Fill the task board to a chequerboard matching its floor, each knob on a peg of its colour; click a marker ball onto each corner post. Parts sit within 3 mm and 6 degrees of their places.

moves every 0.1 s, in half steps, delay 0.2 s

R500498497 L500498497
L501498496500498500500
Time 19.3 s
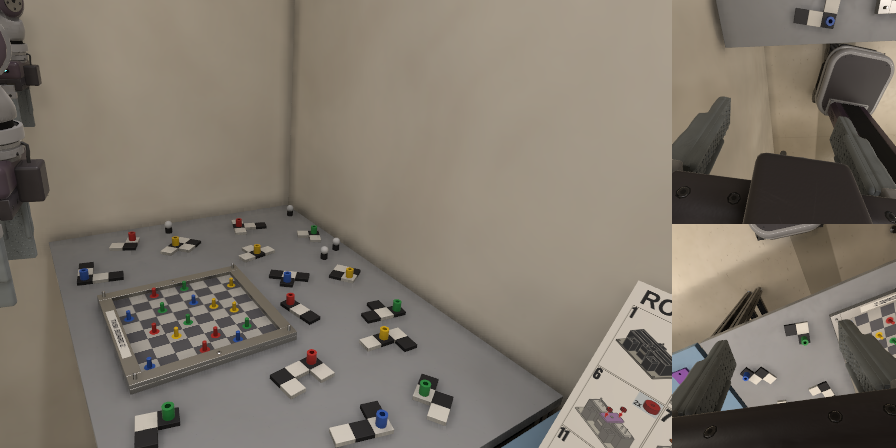C523 R421566361500600500464500593094e397448336 L352557481500600500535500406094e342448435

L505500491500496500492
L514504486500492500500
L519506480500488500491
L528510471501484499500
L539512462501478499487
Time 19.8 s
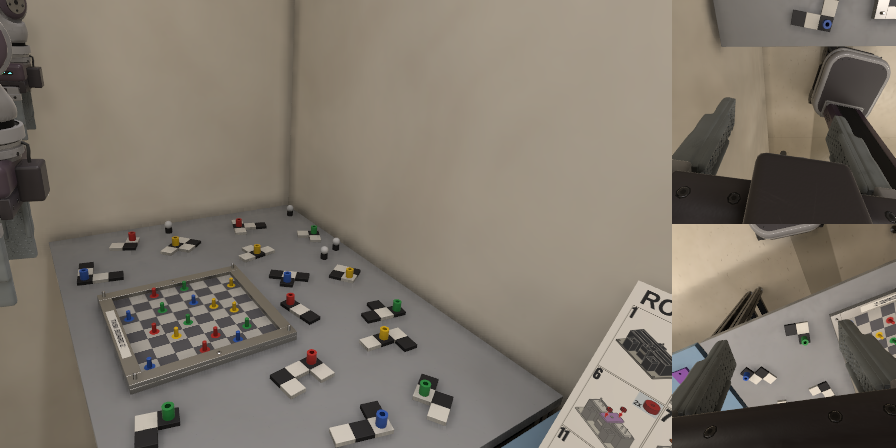C523 R421566361500600500464500593094e397448336 L355558479500600499541500409078e344448435

L547516456500474500500
L553522451500470500488
L555524448499468499500
L557524449500468497491
R497500497 L555522453500470497500
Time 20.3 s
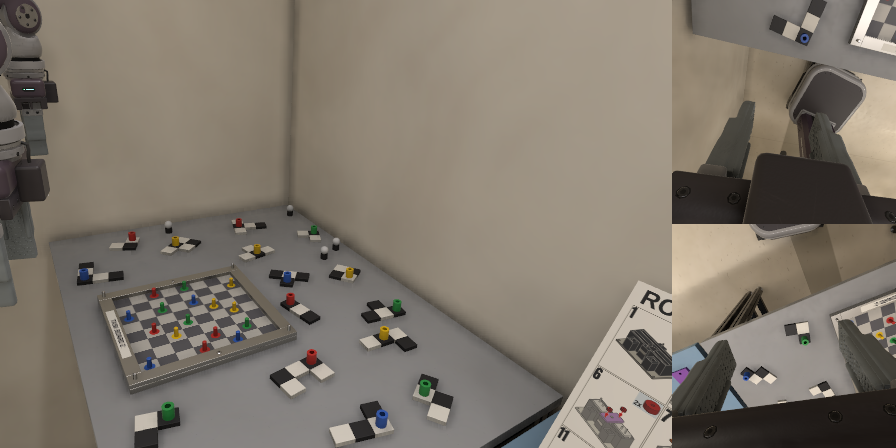C523 R421566361500600500464500593094e397448336 L368564467499600500563500423053e352449432

L547516459499472499494
L536512465499478499500
L528508471501482499500
L518506478501486499500
L511504486499492499500
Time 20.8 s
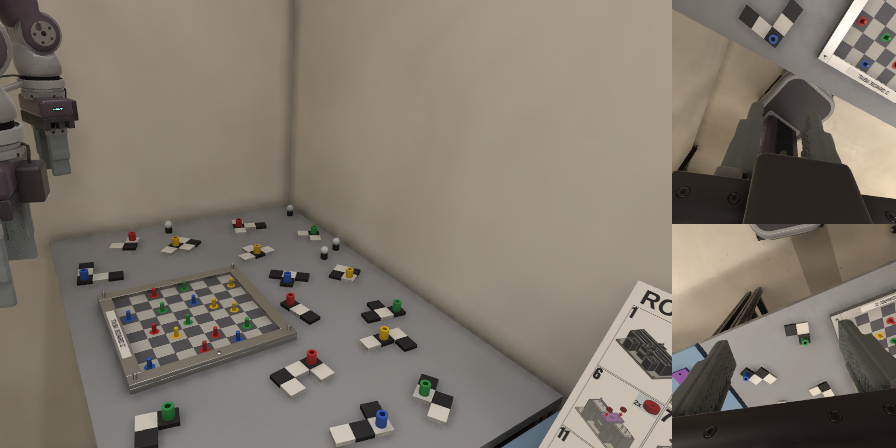C523 R421566361500600500464500593094e397448336 L380569457499600500580501440038e360451429

L505502491499496499500
L503498497500498497503
hold
L497498497500500500496
hold
